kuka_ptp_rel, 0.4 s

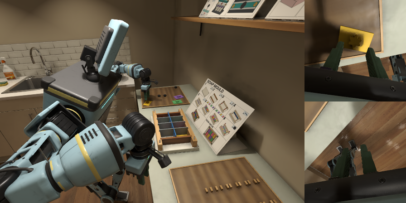R joints 153 69 -112 115 -73 96 58, 420 -360 200, 0 0 -100, -24 -97 0, 22. L joints 124 106 -99 137 87 -90 21, 280 444 68, 1 0 -100, -18 -98 0, 45. Torso joints 415. Base. Camera 519 -677 674, -15 86 -49, 99 15 -4

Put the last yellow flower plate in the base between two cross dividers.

R: PTP_REL {A1 -0.01, A2 -0.02, A3 -0.01, A4 -0.05, A5 0.00, A6 -0.01, A7 -0.03}
L: PTP_REL {A1 -3.43, A2 -0.44, A3 -3.45, A4 -0.53, A5 -4.30, A6 5.32, A7 0.18}
